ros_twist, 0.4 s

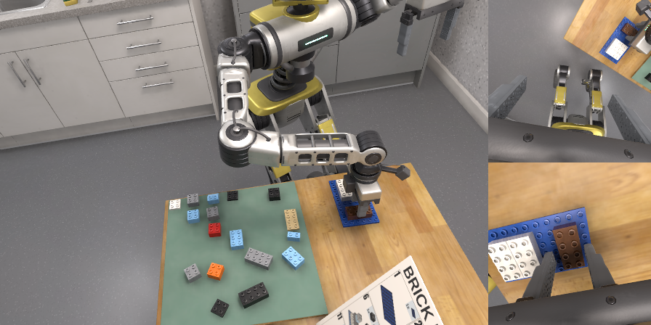R 467 -120 47, 0 0 -100, 91 -41 0, 39. L 370 105 386, 0 0 -100, -9 -100 0, 110. Base. Camera 851 -563 823, -65 25 -72, 48 87 -13

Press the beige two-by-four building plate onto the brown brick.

right_twist: {linear: {x: -0.089, y: -0.179, z: 0.071}, angular: {x: 0.00, y: 0.00, z: 0.00}}
right_gripper: {position: 0.072}
left_twist: {linear: {x: 0.000, y: 0.000, z: 0.000}, angular: {x: 0.00, y: 0.00, z: 0.00}}
left_gripper: {position: 0.110}
cmd_vel: {linear: {x: 0.000, y: 0.000}, angular: {z: 0.000}}
